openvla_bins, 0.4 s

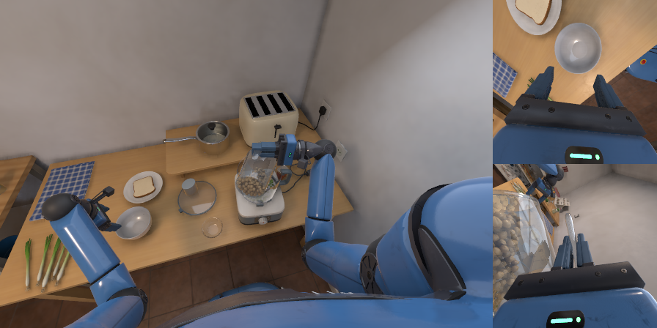R 29 -47 626, -100 -2 -2, 3 -75 -66, 13. L -511 206 727, -6 40 91, 69 68 -25, 77. Base. Camera 915, 0 -61 -79

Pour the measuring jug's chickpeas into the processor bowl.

130 119 132 112 124 130 0 128 128 128 128 128 128 208 128 128 128
